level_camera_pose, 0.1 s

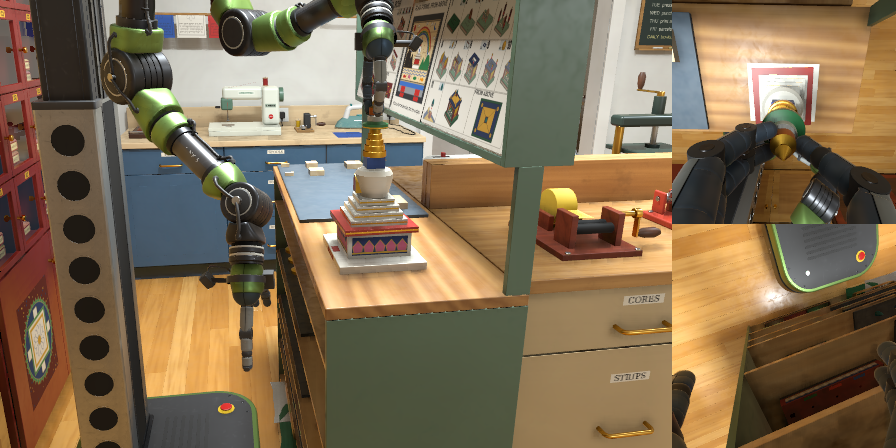R -145 508 961, 4 98 21, 2 -21 98, 126, tips 0 -88 137, 12 87 138, -12 87 138. L 77 115 1122, 0 100 0, 10 0 -100, 17, tips 0 19 146, 12 -15 147, -12 -16 147. Base. Camera 1277, 0 30 95, 100 -1 0
R464627490504598521502479598126t500500500i500500500m500500500 L519529531500600500510500400017t500500500i500500500m500500500 B500500500

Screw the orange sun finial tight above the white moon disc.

L519529531500600500510500400000t500468481i500525487m500524487
